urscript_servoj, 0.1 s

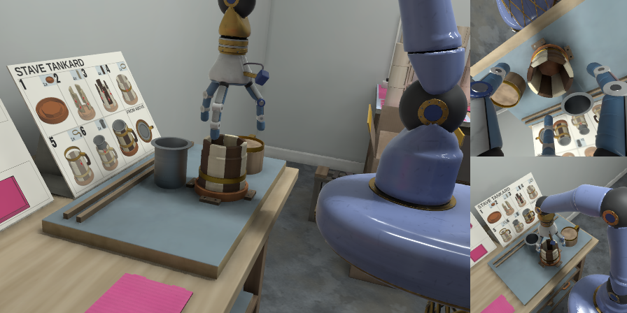R joints 4 13 4 115 -1 53 -30, 447 -6 980, 0 0 -100, 86 50 -1, 133, tips 0 -75 147, 65 37 147, -64 37 147. Torso joints 518. Base. Camera 179 833 1220, 26 -91 -33, -95 -31 9
servoj([0.0740, 0.2210, 0.0676, 2.0017, -0.0233, 0.9233, -0.5227])
rq_move(16)
set_thumb([0.000, -0.075, 0.147])
set_index([0.065, 0.037, 0.147])
set_middle([-0.064, 0.037, 0.147])
set_torso([0.518])
set_base([0.000, 0.000, 0.0000])

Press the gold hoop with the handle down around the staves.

servoj([0.1321, 0.1994, 0.0408, 1.9612, -0.0144, 0.9909, -0.6131])
rq_move(15)
set_middle([-0.065, 0.037, 0.147])
